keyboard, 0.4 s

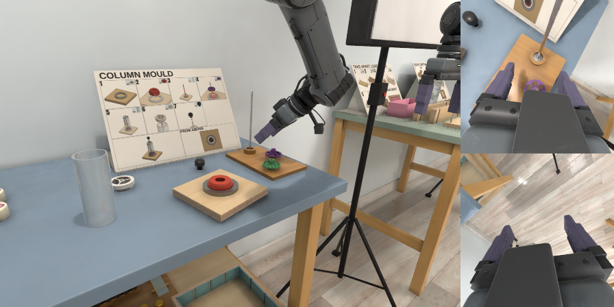R 537 131 694, 0 100 0, 98 0 19, 94. L 115 236 801, -57 74 37, 55 0 84, 80. Base. Camera 320, 0 35 94, 100 -1 0

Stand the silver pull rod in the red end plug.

L> a17 f9 w11
